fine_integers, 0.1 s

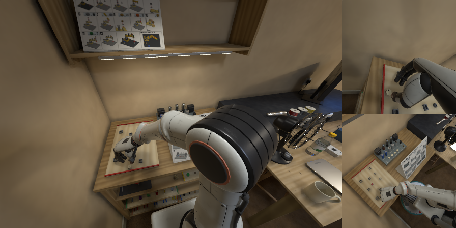R 462 286 902, 0 5 -100, 52 86 4, 31, tips 21 40 177, 33 92 178, 9 92 178, -14 57 94, -30 56 85. Base. Camera 24 134 1545, 77 -21 -61, -27 -96 0
46181,28561,90182,-8385,-30151,-695,3059,2112,4046,17674,3322,9234,17794,866,9236,17816,-1423,5690,9377,-2992,5554,8494,0,0,0

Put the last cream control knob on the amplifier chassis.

44979,28464,89014,-7421,-30207,-670,3056,2129,4073,17675,3320,9239,17792,865,9242,17812,-1428,5681,9378,-2962,5557,8497,-10,-1,3
